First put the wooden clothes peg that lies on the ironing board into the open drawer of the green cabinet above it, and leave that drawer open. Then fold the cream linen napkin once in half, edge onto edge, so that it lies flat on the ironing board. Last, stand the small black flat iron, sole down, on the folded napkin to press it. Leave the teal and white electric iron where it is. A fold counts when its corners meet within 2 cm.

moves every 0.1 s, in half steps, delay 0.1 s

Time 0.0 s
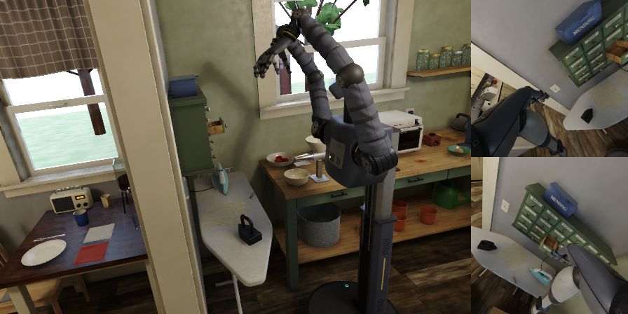C521 R541541663500600500402500481096t515488623i521606624m504606625r487607622l472604602e609555685 L540531569500600500598500519096t515512623i521394624m504394625r487393622l472396602e600536525

hold
R500494500 L500494500e500496500
R500482500e500482500 L500482500e500482500
R501466498e500468500 L501468498e501466498
R501454498e499456497 L501454498e499460506
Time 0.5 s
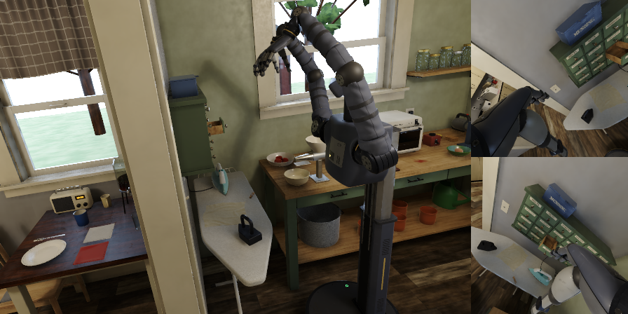C521 R541538663500600500402500481096t515488623i521606624m504606625r487607622l472604602e609554685 L540528569500600500598500520096t515512623i521394624m504394625r487393622l472396602e600534525

R501446498e497450492 L501444498e496462518
R501452498e498454495 L500452500e497462512
R500458500e500458500 L500460500e499460502
R499462502e501462503 L500462500e500458496
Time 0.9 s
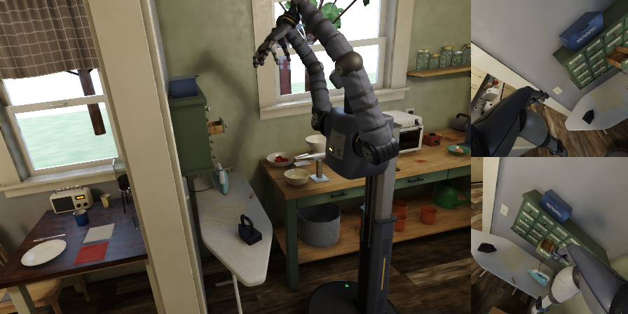C521 R541528663500600500402500481096t515488623i521606624m504606625r487607622l472604602e609544683 L540518569500600500598500519096t515512623i521394624m504394625r487393622l472396602e600526527

R500460500e502460501 L500458500e500458500
R503462499e503462503 L500462500e501456494
R503474499e505472509 L503476499e505458480
hold
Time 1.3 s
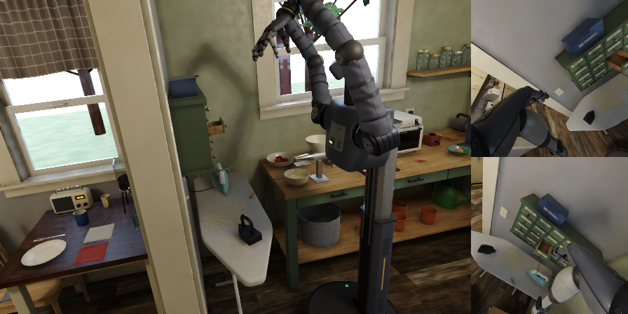C521 R541519663500600500402500481096t515488623i521606624m504606625r487607622l472604602e609535684 L540510569500600500598500519096t515512623i521394624m504394625r487393622l472396602e600517527

hold
hold
L497498501
hold
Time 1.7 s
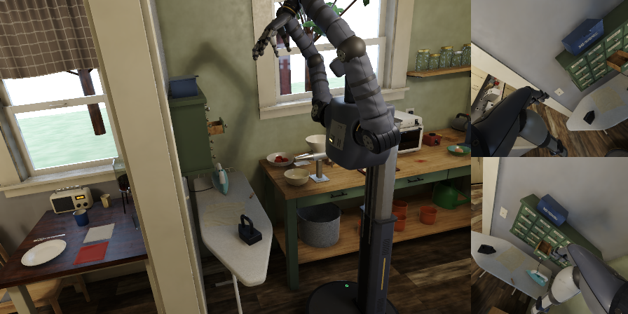C521 R541519663500600500402500481096t515488623i521606624m504606625r487607622l472604602e609534685 L541509568500600500598500519096t515512623i521394624m504394625r487393622l472396602e600514524

hold
Ri498500500m500487500r500495501
Ri496500500m500461491r500472499l501485506
Ri495500500m501443468r501440477l505454502
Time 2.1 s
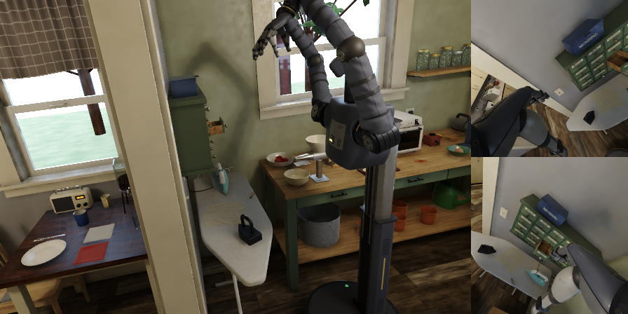C521 R541519663500600500402500481096t515488623i520606624m504599625r487604622l472604602e609534685 L540509569500600500598500520096t515512623i521394624m504394625r487393622l472396602e600514525

Rm502453453r502441452l507437478
Ri498500500m502477459r505466447l506452454
Rm501494479r503492467l504481457
Rm501499493r500499492
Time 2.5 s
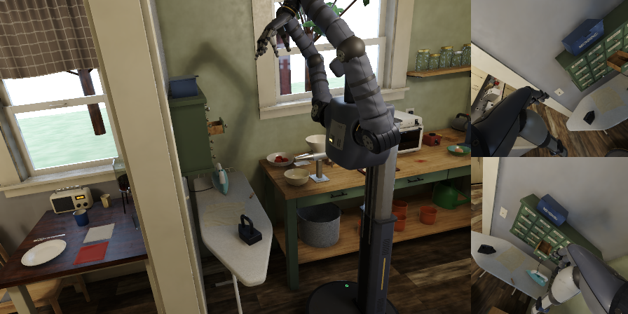C521 R541519663500600500402500481072t515488623i516604624m506544578r490540572l478537573e609533685 L540509569500600500598500519096t515512623i521394624m504394625r487393622l472396602e600514525

Rr500500498l501500496
R498508499t500506501i499494501m500500499r499500498l501500498
R494526499500502500500t500512501i499489501
R490552502t500513501i500488501
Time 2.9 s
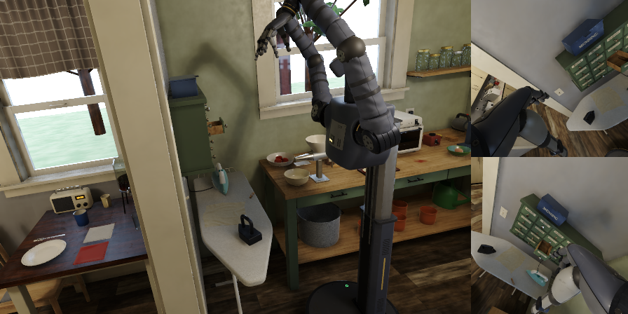C521 R540520663500600500402500481067t515491624i515601625m506544574r490540567l479538561e609534685 L541509568500600500598500519096t515512623i521394624m504394625r487393622l472396602e600514525

R485578504500504500500t500513500i500487500
R480598504500506500500t500512500i500487500
R480606506500508500500t500513500i500487500
R478608505500508500500t500513500i500487500
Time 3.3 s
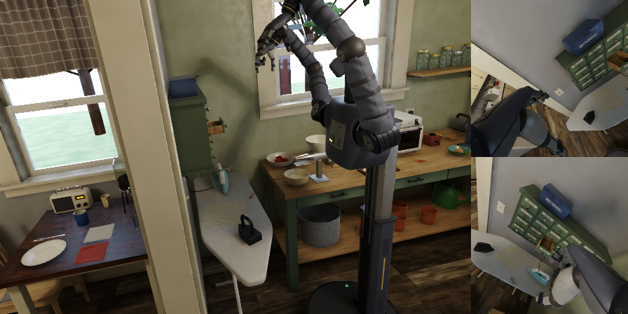C521 R537538664500600500401500485042t515507624i515584625m506544574r490540566l479539560e610544694 L541509569500600500598500519096t515512623i521394624m504394625r487393622l472396602e600514525

R479608502500506500500t500512500i500488500
R479608502500506500500t500510500i500495500
R479610502500506500500t500501500i500495500
R479606502500506500500t500502500e468596527
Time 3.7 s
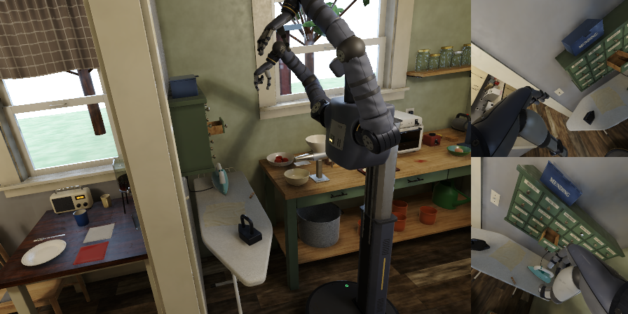C521 R532562665499600500401499490022t515521624i515573625m506543574r490540566l479539560e606563703 L541509569500600500598500519096t515512623i521394624m504394625r487393622l472396602e600514525

R479596502501506498500l500500499e505554513
R482588501501506498500t501513497i502488497m500500498r500501498l500500498e544516505
R486594502502506501500t500502500i500498500m500500501r500501500l500500499e557504500
R486602502502506501500i500502500m500500501e554500498
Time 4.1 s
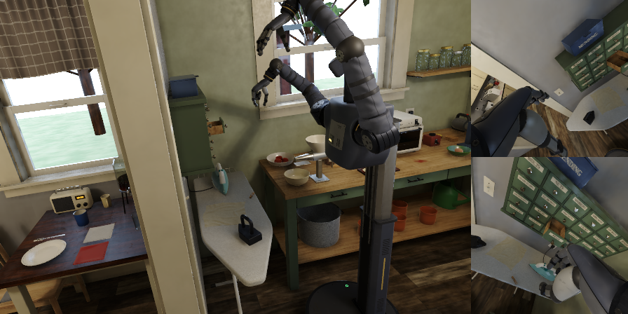C521 R528583666500600500400500494013t516527623i516565624m506543573r490540565l479539559e607576707 L540509569500600500598500519096t515512623i521394624m504394625r487393622l472396602e600514525

R481608503500506500500r500500501l500500501e544494496
R479610504500506500500e535480491
R477612507500508500500e522484495
R479610508500510500500
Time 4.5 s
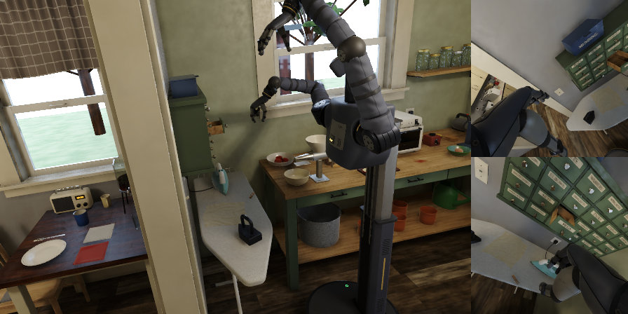C521 R524606666500600500400500498019t515523624i516570625m506543574r490541566l478539560e616575706 L541509569500600500598500519096t515512623i521394624m504394625r487393622l472396602e600514525

R481610509500510500500
R484610510500510500500
R486610511499512502500
R485610513501512503500
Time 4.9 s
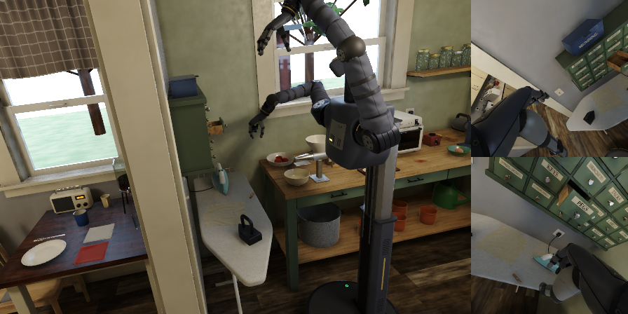C521 R520630668501600500400501506019t515523624i516570625m506543575r490541566l478539560e615573706 L541509569500600500598500519096t515512623i521394624m504394625r487393622l472396602e600514525

R484610515502514501500
R484610515500514500500
R484610517500514500500
R484610515502514501500
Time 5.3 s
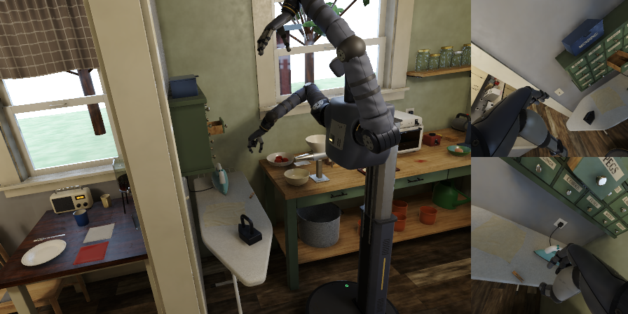C521 R517654671500600499401500515019t515523624i516570625m506543575r490541566l478539560e607577707 L540509569500600500598500519096t515512623i521394624m504394625r487393622l472396602e600514524

R487610514502514501500
R486610516502514501500
R486610516502514501500
R485608513500514500500
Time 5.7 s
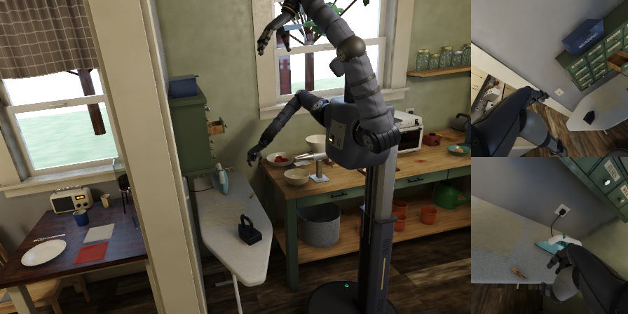C521 R514678674500600500403500525019t515523624i516570625m506543575r490541566l478539560e595586708 L541509569500600500598500519096t515512623i521394624m504394625r487393622l472396602e600514524

R480602506500512500500
R476594496502508501500
R476572489502504501500
R480546486
